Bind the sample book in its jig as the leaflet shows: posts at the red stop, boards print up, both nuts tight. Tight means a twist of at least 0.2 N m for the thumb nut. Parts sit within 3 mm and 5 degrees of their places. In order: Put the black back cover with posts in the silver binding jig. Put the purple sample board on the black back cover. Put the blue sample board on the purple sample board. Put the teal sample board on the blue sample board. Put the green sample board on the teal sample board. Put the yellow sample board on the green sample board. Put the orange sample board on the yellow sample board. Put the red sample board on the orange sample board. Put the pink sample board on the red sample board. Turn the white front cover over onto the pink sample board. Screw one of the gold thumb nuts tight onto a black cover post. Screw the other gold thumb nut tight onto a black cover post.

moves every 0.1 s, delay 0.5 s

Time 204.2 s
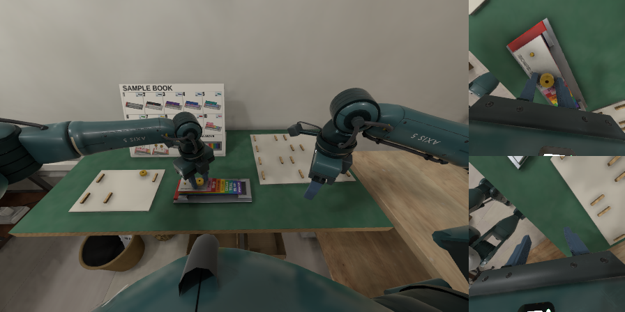C542 R549584315499600500547500588066e617543287 L469604334499600499561501579035e404538299

L499499501500449500500
L500500500500450500500
L500500501500450500500
L499500501500450501500
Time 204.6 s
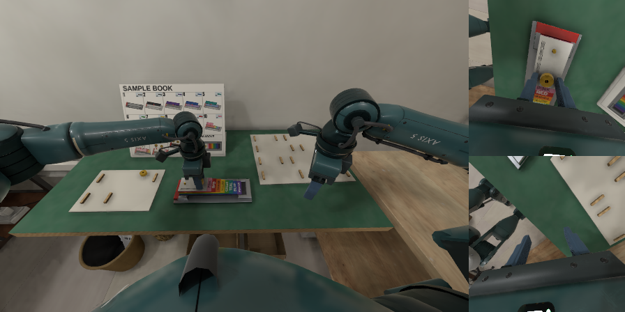C542 R549584315500600500547500588066e617544287 L469605334500600499491501600035e404539299

L499500500500450501500
L500500500500450500500
L499500500500450500500e498498499
L499500499500450500500
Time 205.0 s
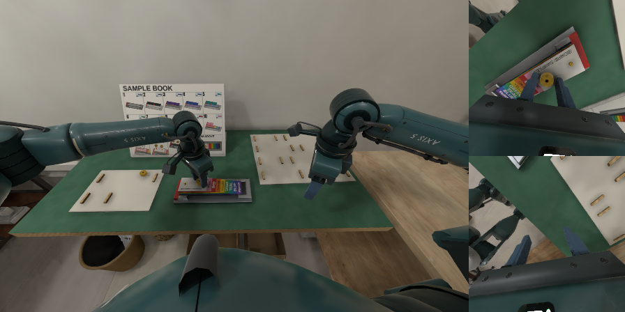C542 R549584315500600500547500588066e617544287 L469604335501600499424501565035e404540299

L499500499500450500500
L499500500500450500500
L499500500500450500500
L500500499500450500500
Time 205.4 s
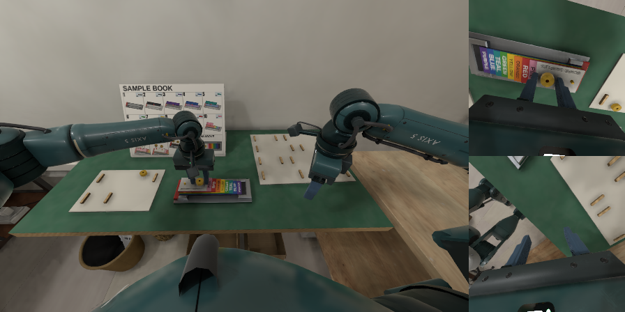C542 R549584315500600500547500588066e617544287 L469604335501600499400501495035e404540299

L500500499500451500500
L500500499500455500500
L500500499500465500500
L500500499499477500500
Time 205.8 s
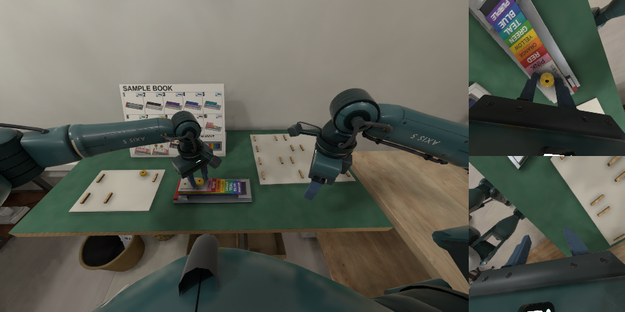C542 R549584315500600500547500588066e617544288 L469604335501600500425501434035e403540299

L500500500499490500500
hold
hold
hold
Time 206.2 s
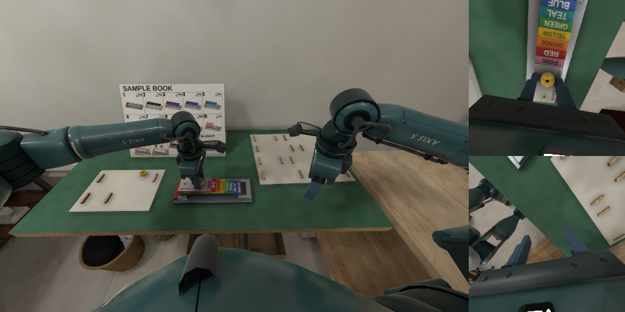C542 R549584315500600500547500588066e617544288 L468604335501600501498501400035e403541298

hold
L501500500
L502501500500500500496
hold
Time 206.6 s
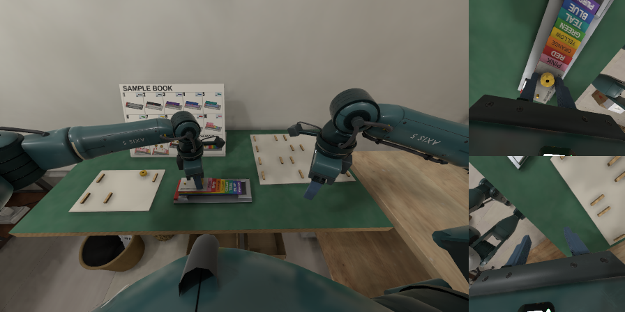C542 R549584315500600500547500588066e617544287 L468604335500600500519500402035e403542298

hold
L500500500500500500496
hold
L500500500500500500496
hold
L500500500500500500496
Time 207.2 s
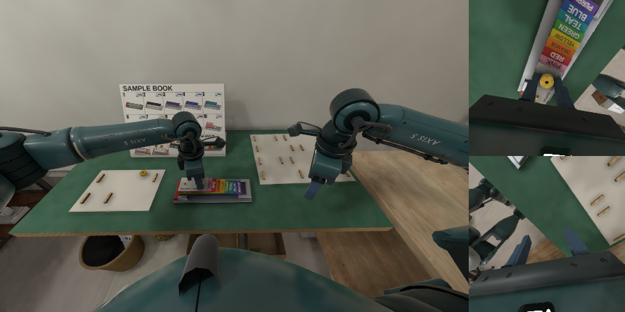C542 R549584315500600500547500588066e617544288 L469604335500600500519500402031e403542299

hold
hold
hold
hold
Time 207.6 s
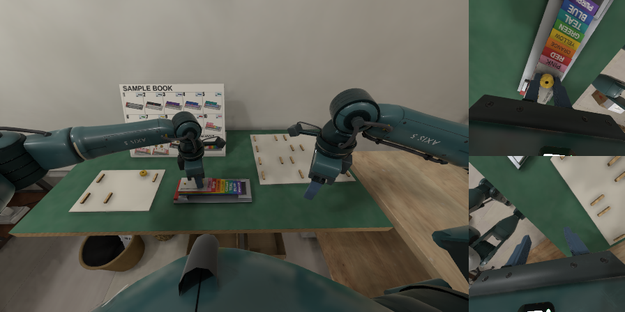C542 R549584315500600500547500588066e617544287 L469605335500600500519500402025e403542299

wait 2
L500499499500511500500
L500499499501524500500
L501500500500535500500
L501500500500543500500
L500500500500547500500e502495501
L500499500500547500500
L500500500500548500500
L501500500500548500500
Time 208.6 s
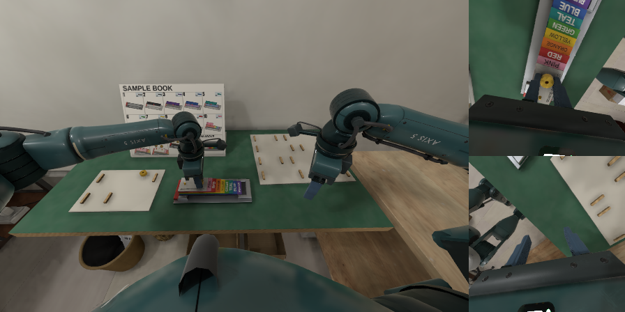C542 R549584315500600500547500588066e617544287 L469604335500600501501501400025e403542298

L501500500500548500500
L500500500500547499500
L500500500500548499500
L500500500500548500500
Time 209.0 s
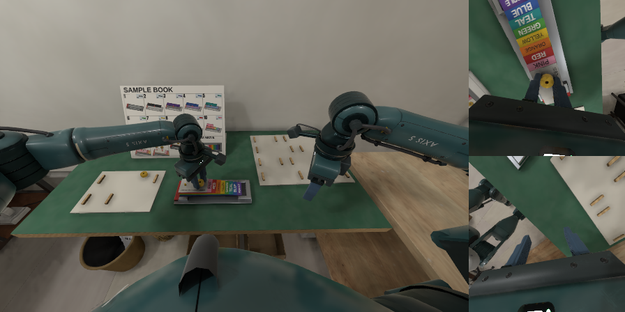C544 R553589311500600500546500589066e622547284 L473610330500600500439500421025e408545293

L500500500500547500500
L500499500500548500500
L500499500500548500500
L500499500500548500500
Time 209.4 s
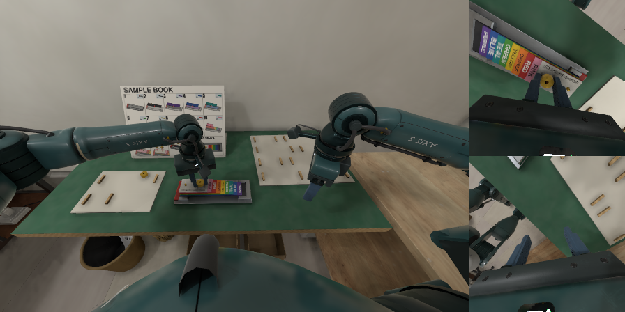C544 R553590311500600500546500589066e622548284 L473610330501600500402500481025e408545293

L501499500500548500500
L501500500500546500500
L501500500500538499500
L501500500500528499500
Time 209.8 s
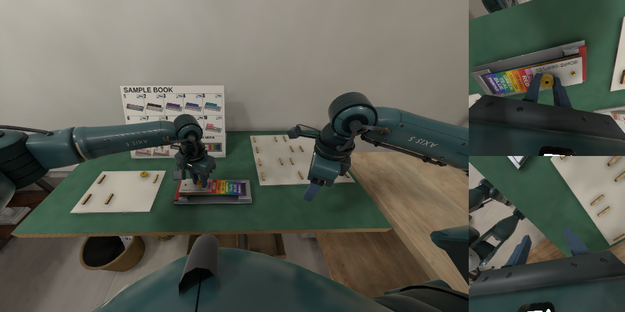C544 R553590311500600500546500589066e622548284 L473610329500600499414501552025e408545293

L501500500500516500500
hold
L501500500500501500500
hold
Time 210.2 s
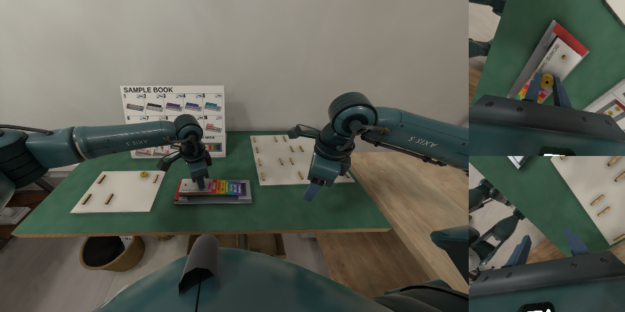C544 R553590311500600500546500589066e622548284 L473610329499600499470501595025e408545293

hold
hold
hold
L501500500500510500500
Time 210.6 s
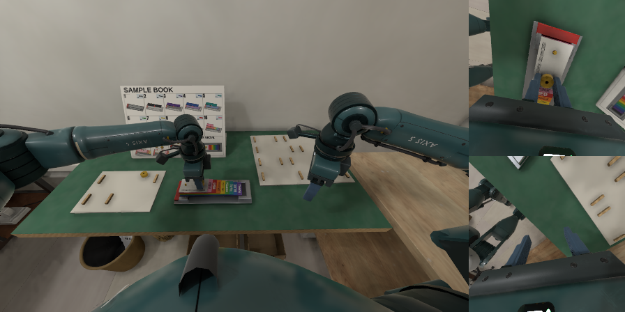C544 R553590311500600500546500589066e622548284 L473610329499600499496501600025e408544293

L501500500500521500500
L501500500500532499500
L500500500500541499500
L500500500500544500500
L500500500500544500500
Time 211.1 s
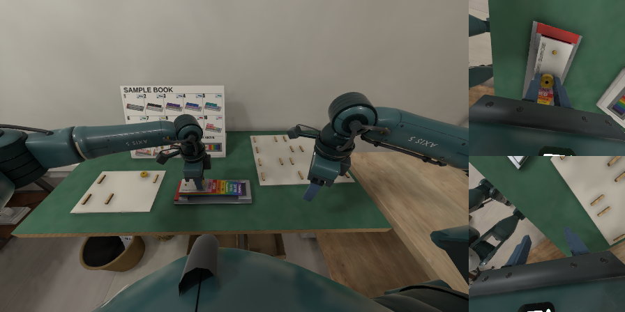C544 R553590311500600500546500589066e622548284 L473610329499600499497501600025e408544293

L500500500500544500500e501495501
L500500500500544500500
L500500500500544500500
L500500500500545500500
